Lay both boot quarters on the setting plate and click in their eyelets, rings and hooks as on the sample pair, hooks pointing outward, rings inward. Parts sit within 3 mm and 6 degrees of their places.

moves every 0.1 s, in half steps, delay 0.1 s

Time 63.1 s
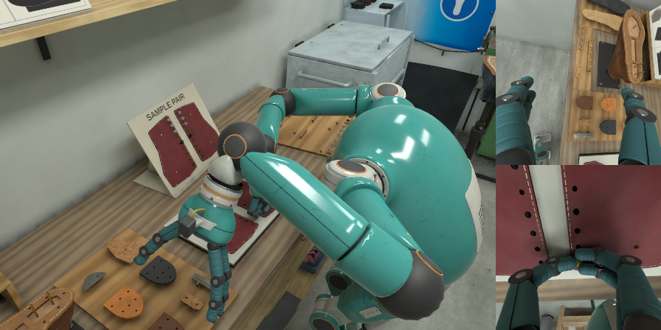C536 R511690455500600499555500584000t500489627i512504630m488507629e528634528 L474619340459582461415481550126t500575645i512426647m488426647e556606330

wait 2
R502508504
R502502504
R500498503
R502494501
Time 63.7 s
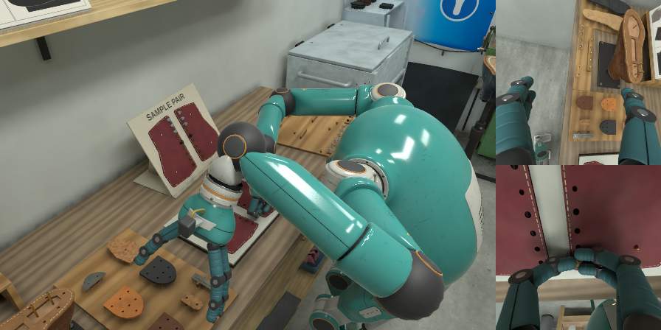C536 R511690455501600499555500584000t500489628i512503630m488506629e528634528 L474619340459582461415482550126t500575645i512426647m488426647e556606330

Rt500503500
Rt500503499
Rm500499500
hold
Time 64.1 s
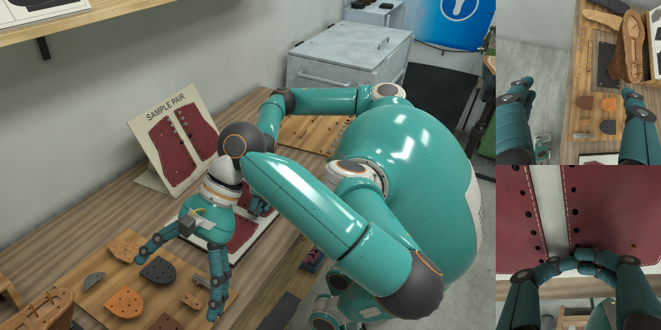C536 R511689455501600500555500584000t500491628i512503630m488506629e528634528 L474619340459582461415481550126t500575645i512426647m488426647e556606330

Rt500501500
R500500500
hold
hold
